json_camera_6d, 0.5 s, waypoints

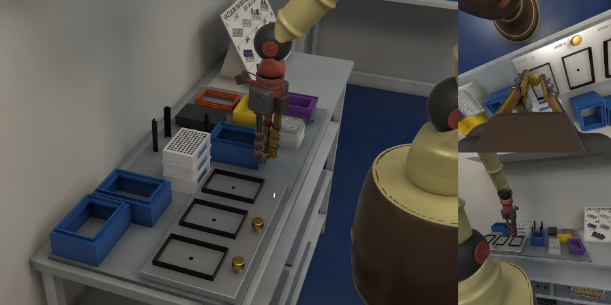R 84 -3 1393, -4 84 54, -62 40 -67, 26. Base. Camera 1752, 3 -85 -53
{"arm": {"position": [0.084, -0.003, 1.393], "rotation": [0.781, 0.360, -0.510, -0.623, 0.402, -0.671], "gripper": 0.026}, "base": [0.000, 0.000, 0.000]}

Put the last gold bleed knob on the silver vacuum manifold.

{"arm": {"position": [0.113, 0.061, 1.409], "rotation": [0.879, 0.280, -0.387, -0.477, 0.459, -0.750], "gripper": 0.021}, "base": [0.000, 0.000, 0.000]}
